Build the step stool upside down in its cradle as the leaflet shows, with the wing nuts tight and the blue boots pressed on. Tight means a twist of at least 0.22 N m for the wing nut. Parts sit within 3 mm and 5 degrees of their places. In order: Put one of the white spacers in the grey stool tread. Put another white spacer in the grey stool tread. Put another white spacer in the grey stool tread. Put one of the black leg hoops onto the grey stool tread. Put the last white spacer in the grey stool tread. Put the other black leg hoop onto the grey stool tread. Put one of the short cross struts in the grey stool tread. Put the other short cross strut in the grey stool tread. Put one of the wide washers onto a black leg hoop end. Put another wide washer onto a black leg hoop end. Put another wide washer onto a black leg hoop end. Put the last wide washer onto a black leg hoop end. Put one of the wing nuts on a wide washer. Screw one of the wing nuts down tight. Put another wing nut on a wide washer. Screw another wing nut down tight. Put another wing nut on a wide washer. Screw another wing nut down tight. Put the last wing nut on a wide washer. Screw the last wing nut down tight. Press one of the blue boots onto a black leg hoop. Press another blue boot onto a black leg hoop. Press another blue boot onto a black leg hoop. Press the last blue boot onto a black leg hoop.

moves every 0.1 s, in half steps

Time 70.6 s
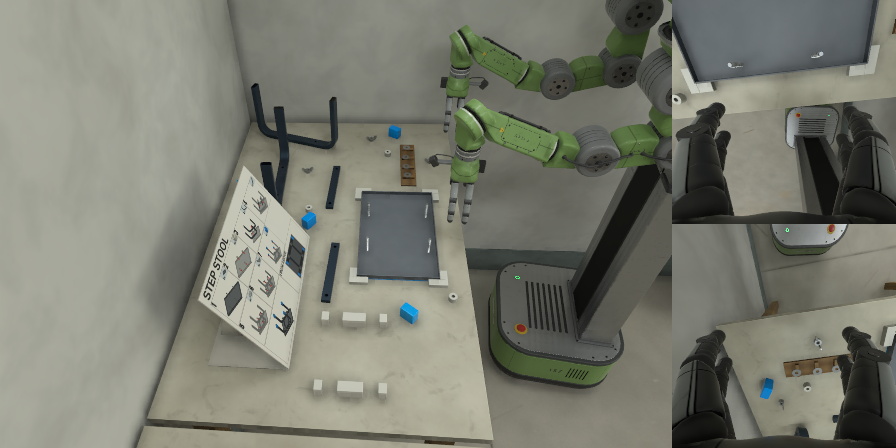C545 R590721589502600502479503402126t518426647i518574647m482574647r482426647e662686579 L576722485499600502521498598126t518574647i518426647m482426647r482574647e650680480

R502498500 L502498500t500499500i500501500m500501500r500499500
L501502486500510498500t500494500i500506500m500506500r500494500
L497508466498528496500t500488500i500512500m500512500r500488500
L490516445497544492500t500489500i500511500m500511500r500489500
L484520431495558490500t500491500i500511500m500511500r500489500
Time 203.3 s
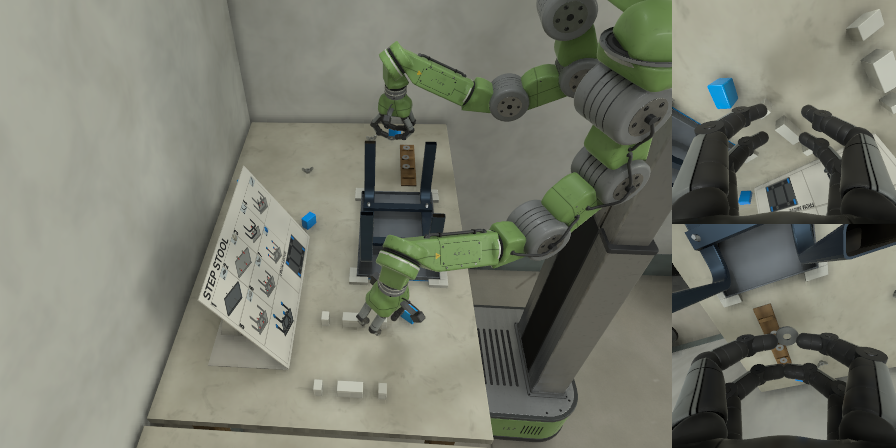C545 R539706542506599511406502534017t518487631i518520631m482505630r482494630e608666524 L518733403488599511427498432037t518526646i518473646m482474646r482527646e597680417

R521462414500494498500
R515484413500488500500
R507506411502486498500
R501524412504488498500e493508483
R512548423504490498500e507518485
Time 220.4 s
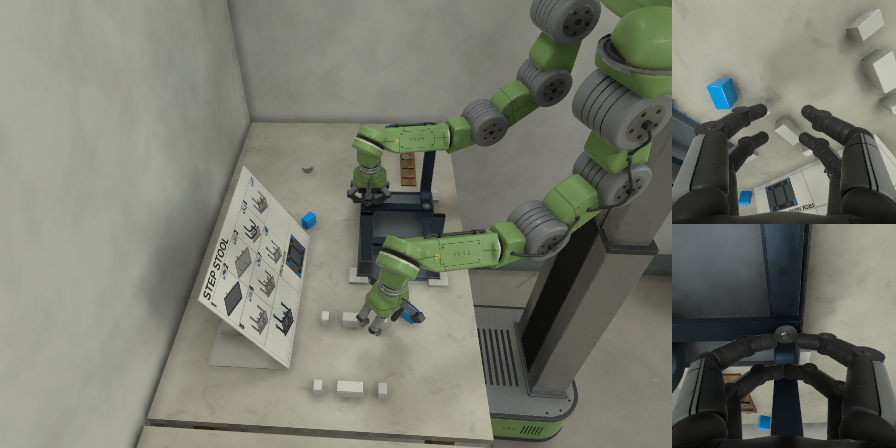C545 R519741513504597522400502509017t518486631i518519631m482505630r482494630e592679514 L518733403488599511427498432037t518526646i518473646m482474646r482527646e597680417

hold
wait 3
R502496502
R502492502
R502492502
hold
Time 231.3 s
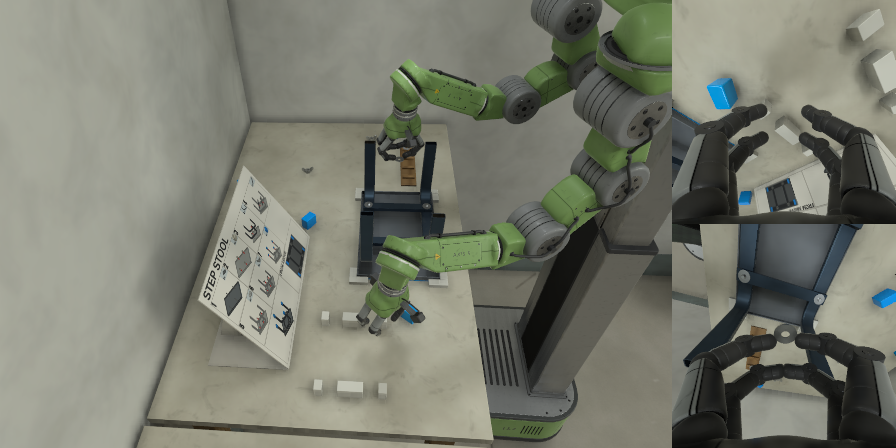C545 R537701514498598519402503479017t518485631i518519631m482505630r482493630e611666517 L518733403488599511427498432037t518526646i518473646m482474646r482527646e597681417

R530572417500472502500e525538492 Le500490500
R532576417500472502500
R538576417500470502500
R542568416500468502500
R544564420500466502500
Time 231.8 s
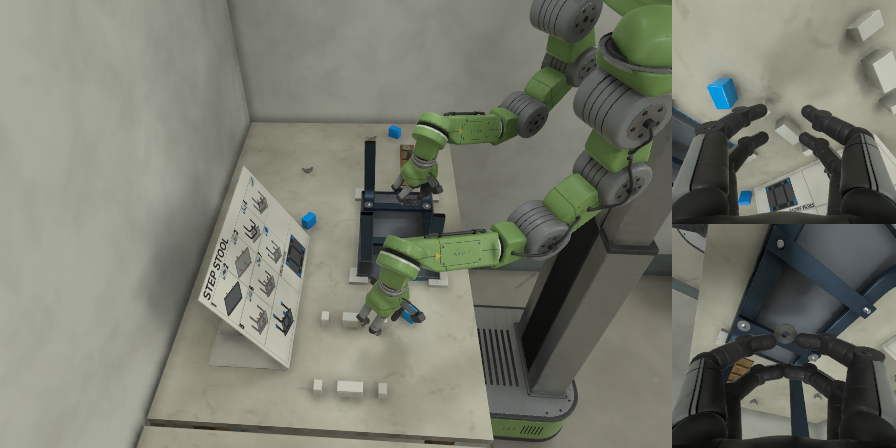C545 R546722489492597521413503451017t518485631i518519631m482505630r482493630e617676515 L518733403488599511427498432037t518526646i518473646m482474646r482527646e597680417

R540560427500468502500
R533548439500478502500
R525534456498486502500
R516518475498492500500
R509508491
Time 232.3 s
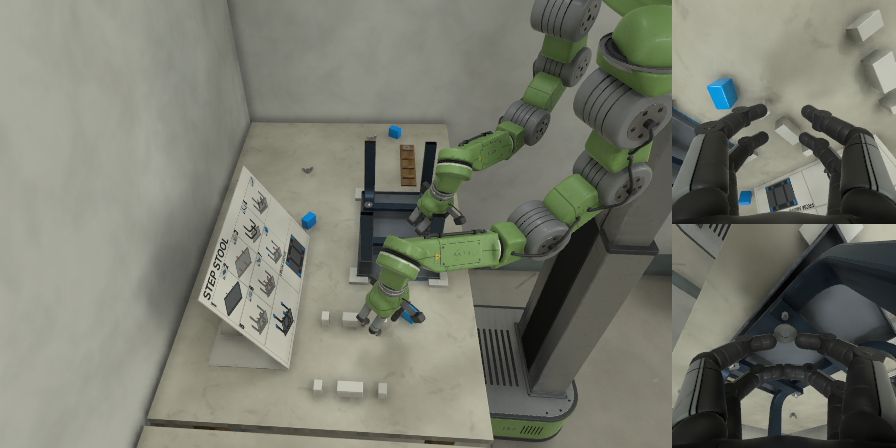C545 R553733475487597520423503436017t518485631i518519631m482505630r482493630e619680514 L518733403488599511427498432037t518526646i518473646m482474646r482527646e597680417

hold
hold
hold
hold
R502500500
R502502500
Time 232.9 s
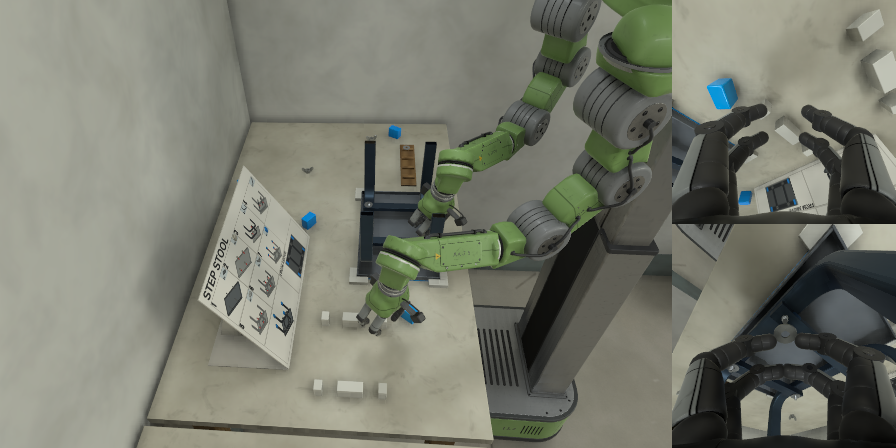C545 R553734474487597519423503436017t518485631i518519631m482505630r482493630e619681514 L518733403488599511427498432037t518526646i518473646m482474646r482527646e597680417

R500506500
R500508502
R500508502
R502508502
R502508504
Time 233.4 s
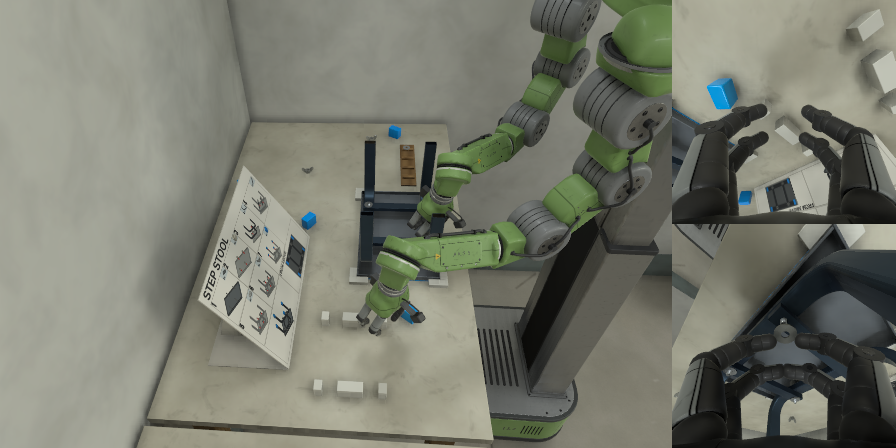C545 R553736474487597520423503436017t518485631i518519631m482505630r482493630e619681514 L518733403488599511427498432037t518526646i518473646m482474646r482527646e597680417

R502510504
R502510504
R502510502
R502508502
R502508502
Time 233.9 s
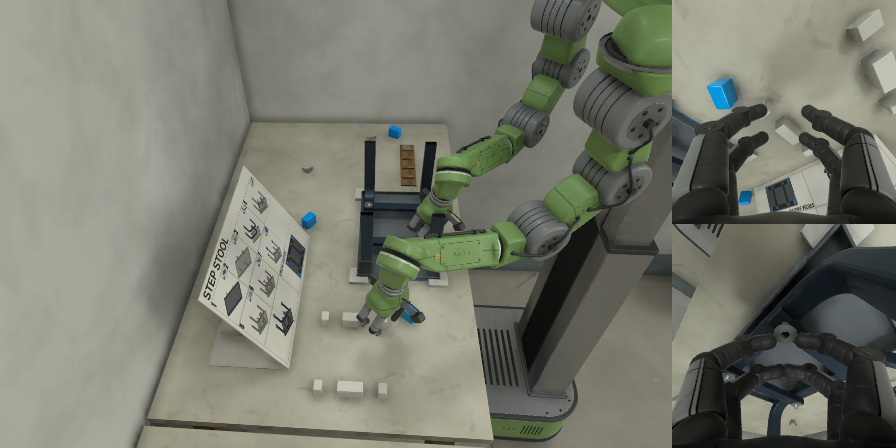C545 R553739475487597519423503436017t518485631i518519631m482505630r482493630e619682514 L518733403488599511427498432037t518526646i518473646m482474646r482527646e597680417

R500508502
R500510502
R500510502
R502510502
R502508502
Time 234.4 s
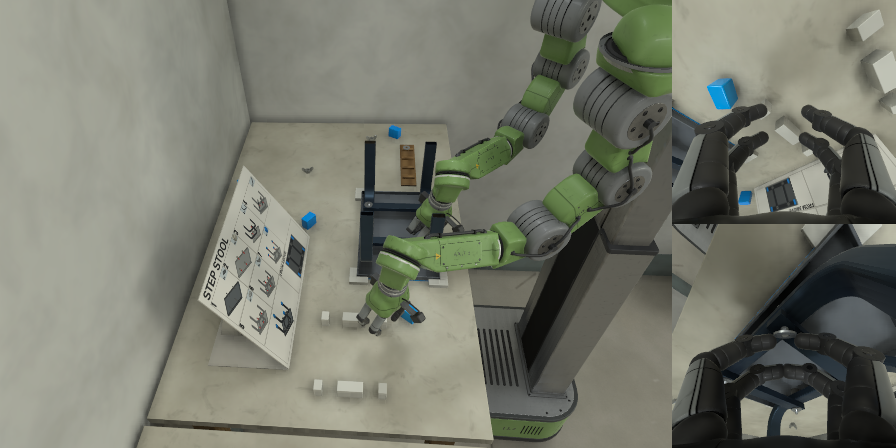C545 R553741475487597519423503436016t518486631i518518631m482505630r482493630e619683514 L518733403488599511427498432037t518526646i518473646m482474646r482527646e597680417

R502508502
R502506500t500505498i500494498m500495498r500505498
hold
hold
hold
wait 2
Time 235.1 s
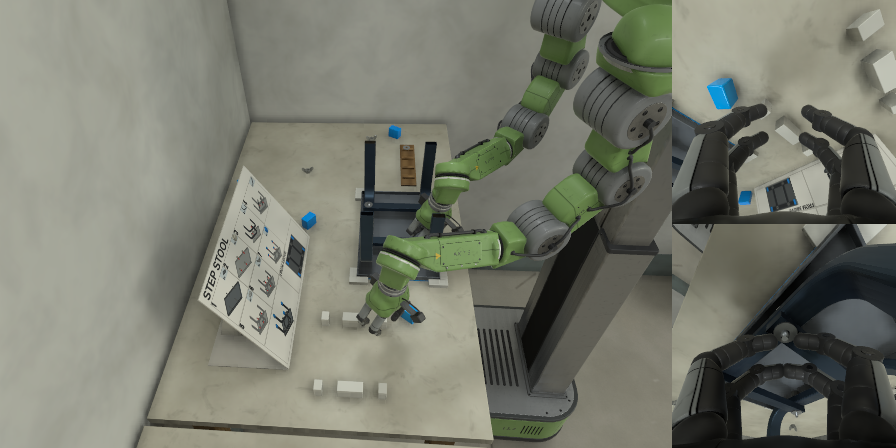C545 R553742475487597519423503436015t518487631i518518631m482505630r482493630e619683514 L518733403488599511427498432037t518526646i518473646m482474646r482527646e597680417

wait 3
Rt500503498i500497498m500497498r500503498
R504502502t500501500i500499500m500499500r500501500
Rt500499500i500501500m500501500r500499500
R502498502t500498500i500502500m500502500r500498500
R500480502500498500500t500497500i500503500m500502499
R496456506498496498500t500497500i500503500m500503500r500497500
R484440527491484493500t500493500i500507500m500513500r500489500
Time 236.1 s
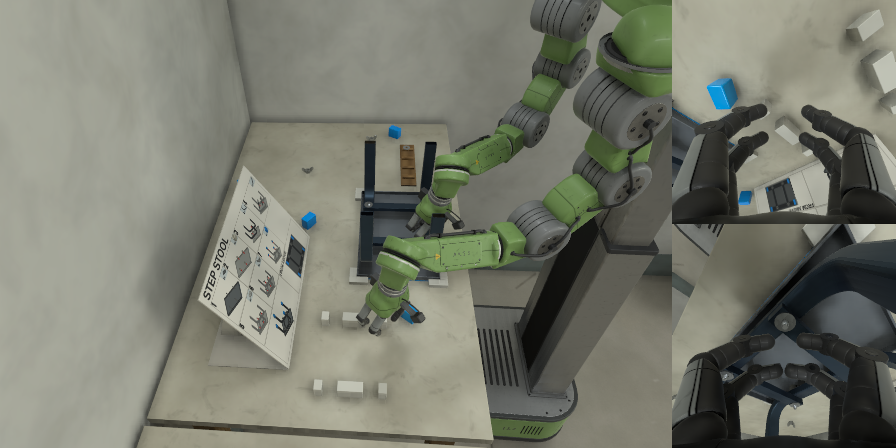C545 R552737476488598517425503434022t518483631i518521631m482509630r482490630e619682514 L518733402488599511427498432037t518526646i518473646m482474646r482527646e597680417

R472438552485470485500t500492501i500509500m500516500r500486500
R462448577482458477500t500494500i500505500
R459460592482450473500i500501500
R466468601484444471500t500500499i500497500
R474472604486444471500i500496499
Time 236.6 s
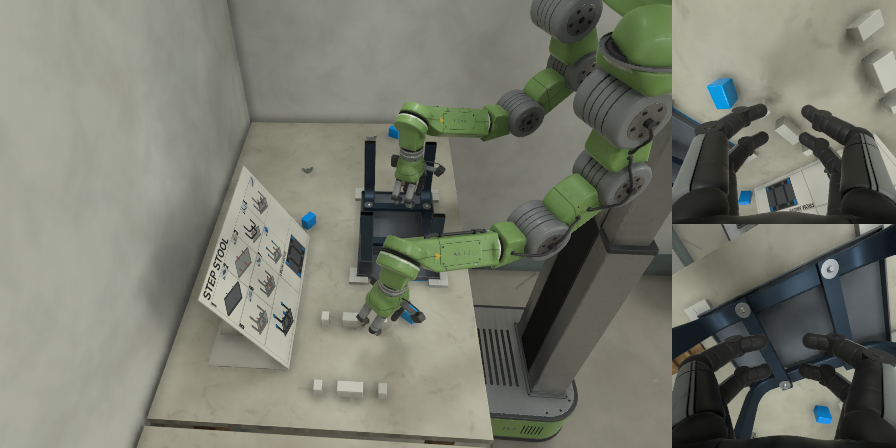C545 R543725498507600499460502408033t518476631i518526631m482524630r482477631e614675517 L518733403488599511427498432037t518526646i518473646m482474646r482527646e597680417

R484476604492446475500i500497500
R492480603496448478500
R500482604499450482500
R506484606501452486500
R508500606504450494500
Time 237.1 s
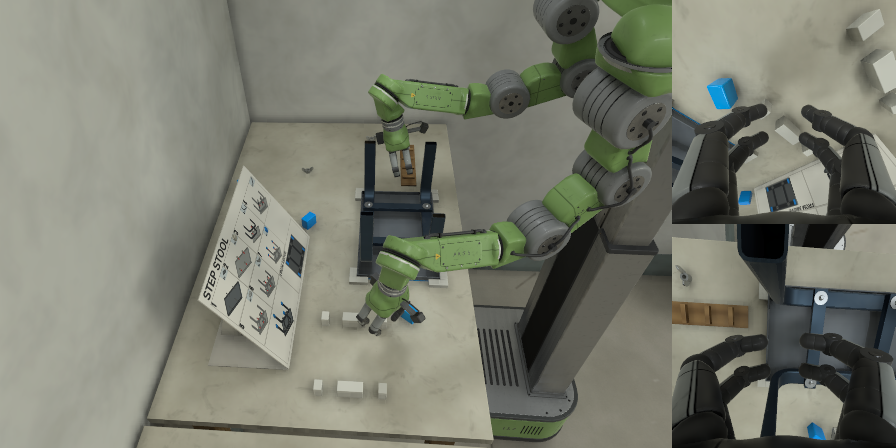C545 R541720525523597502505501400031t518477630i518524631m482524630r482477631e605663522 L518733403488599511427498432037t518526646i518473646m482474646r482527646e597680417

R504516604504448500500
R500532600502448506500
R494540597499446510500
R492546595497444514500
R493546595493442519500
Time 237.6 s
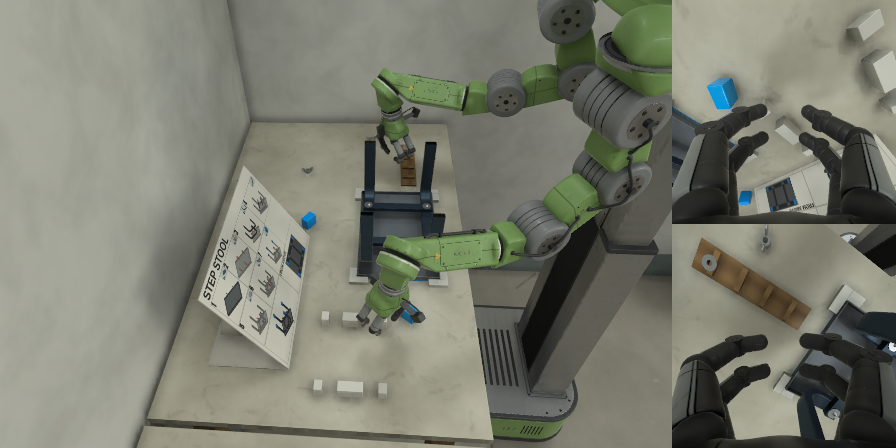C545 R539730551513599508552500414031t518477630i518523631m482524630r482477631e606665526 L518733403488599511427498432037t518526646i518473646m482474646r482527646e597680417

R504548596490438521500
R515546593486434521500
R529538586483434519500
R539532581481434518500
R544528573479436516500
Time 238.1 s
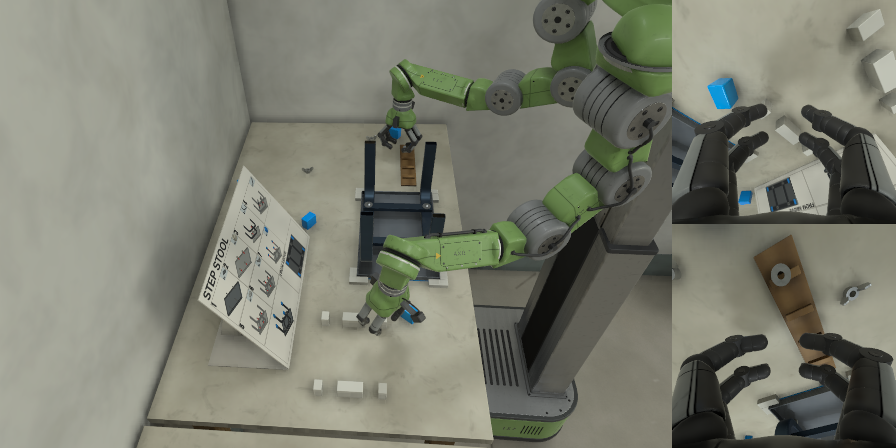C545 R545740573495600493591501458031t518477630i518523631m482524630r482477631e610669533 L518733403488599511427498432037t518526646i518473646m482474646r482527646e597680417

R543524563477440512500
R536518549481450508500
R529512536486464503500
R518506521494480500500
R509502507498490500500
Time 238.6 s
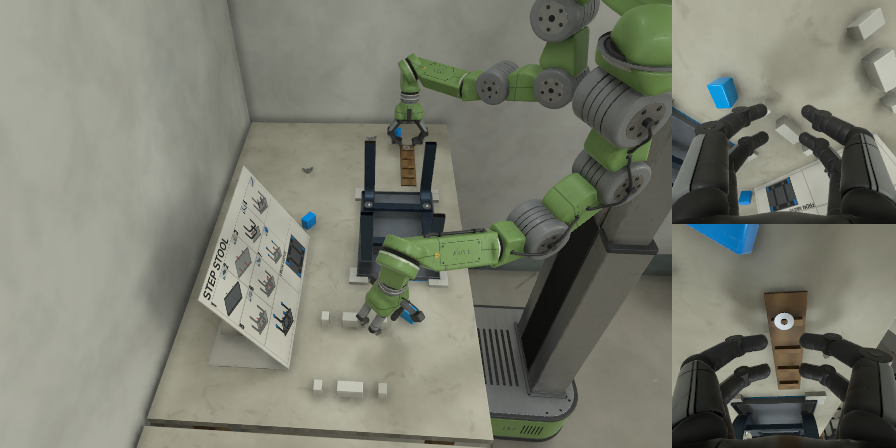C545 R552744582495597477599502490031t518477630i518523631m482524630r482477631e607667543 L518733403488599511427498432037t518526646i518473646m482474646r482527646e597680417

hold
hold
R502498500
hold
hold
R502504500
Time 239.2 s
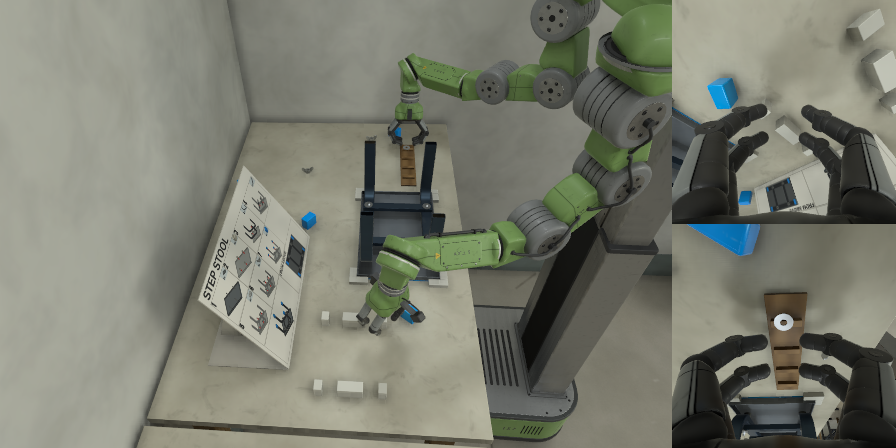C545 R552744583496597477600502491031t518477630i518523631m482524630r482477631e606667543 L518733403488599511427498432037t518526646i518473646m482474646r482527646e597680417

R502508498
R502510498
R500508500
R502508500
R502508500
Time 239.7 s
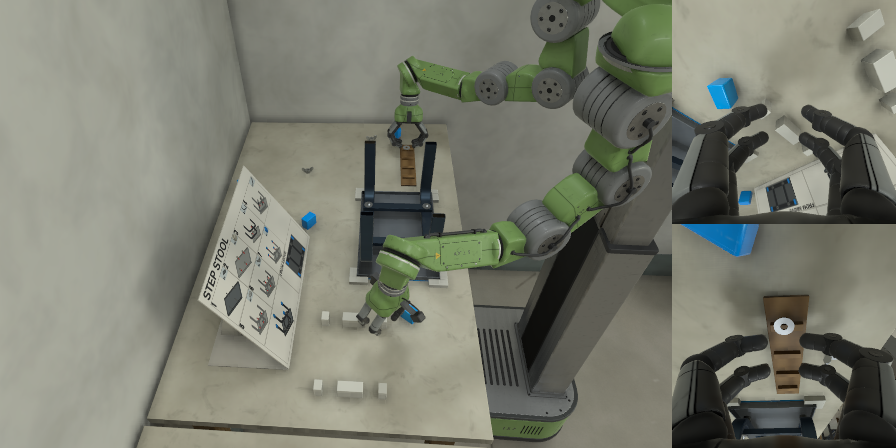C545 R552747583496597477600502491031t518477630i518523631m482524630r482477631e606668543 L518733403488599511427498432037t518526646i518473646m482474646r482527646e597680417

R502510500
R500508500
R502508498
R502510500
R502510500
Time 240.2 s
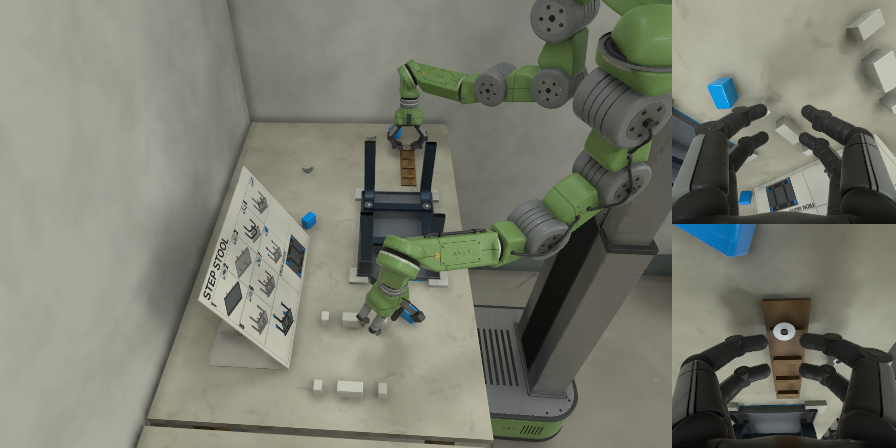C545 R552750583496597477600502491031t518477630i518523631m482524630r482477631e606669544 L518733403488599511427498432037t518526646i518473646m482474646r482527646e597680417

R502506500
R502504500
R502504500
R504504500
hold
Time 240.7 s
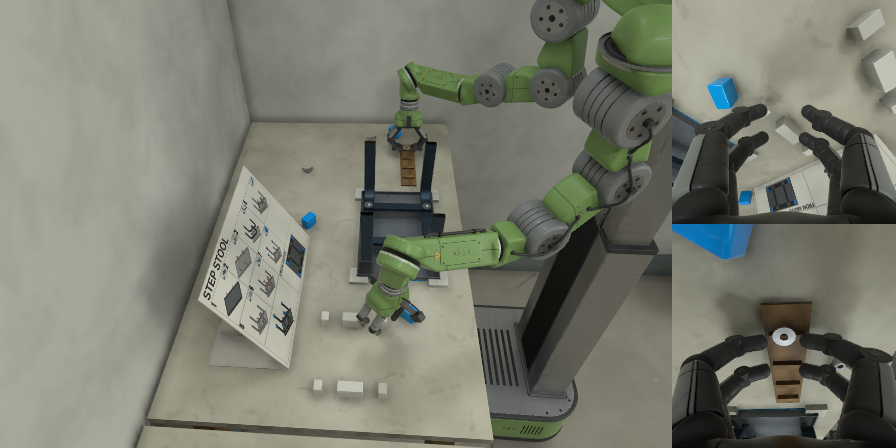C545 R552751583496597477600502491030t518477630i518523631m482524630r482477631e606669544 L518733403488599511427498432037t518526646i518473646m482474646r482527646e597680417

hold
R502500500
hold
Ri500501500
hold
R502500498
R502500496
Ri500502501
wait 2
R502502498t500505500i500496501m500495500r500505500
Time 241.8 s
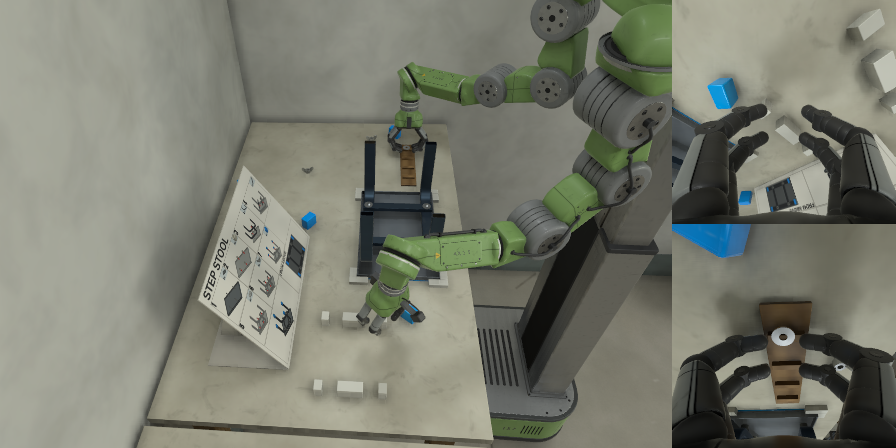C545 R552752582496597477600502491030t518477630i518523630m482524630r482477631e606670544 L518733403488599511427498432037t518526646i518473646m482474646r482527646e597680417

hold
R500502500t500499500r500505500
R502502498i500496500m500495500r500505500
Ri500496501r500505500
Ri500496501m500495500r500505500
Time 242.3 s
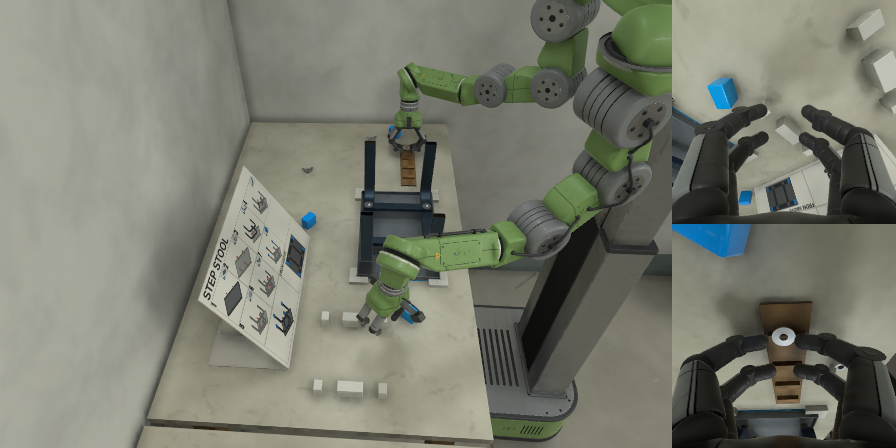C545 R552752582496597477600502491024t518477630i518518630m482517630r482484631e606670544 L518733403488599511427498432037t518526646i518473646m482474646r482527646e597680417

R502500500i500496501m500495500r500505500
Ri500496501m500495500r500505500
Ri500496501m500495500r500505500
Ri500496501m500495500r500505500
Ri500496501m500495500r500505500
